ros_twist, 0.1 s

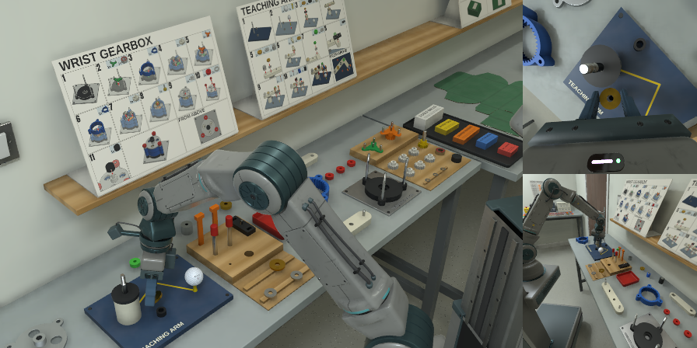R 472 -353 71, 19 14 -97, -17 -97 -17, 39. Base. Camera 473 632 989, -21 -82 -54, -97 25 0

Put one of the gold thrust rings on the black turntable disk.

twist: {linear: {x: 0.058, y: 0.002, z: 0.250}, angular: {x: -0.37, y: -0.71, z: 0.24}}
gripper: {position: 0.029}
cmd_vel: {linear: {x: 0.000, y: 0.000}, angular: {z: 0.00}}
